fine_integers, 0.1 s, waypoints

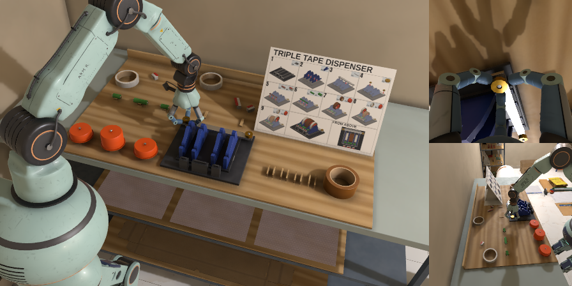R 457 -206 42, 0 0 -100, 69 -73 0, 31, tips 0 -24 132, 20 12 132, -20 12 132. Base. Camera -607 -635 1035, 69 21 -69, 32 -95 3
45684,-20647,4194,-29158,-11616,60,3079,0,-2401,13208,1969,1178,13159,-1963,1241,13213,0,0,0

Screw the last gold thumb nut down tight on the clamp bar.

45700,-20508,4195,-23682,-20622,66,3260,0,-2382,13204,2061,1204,13184,-2113,1256,13215,-50,-1,1
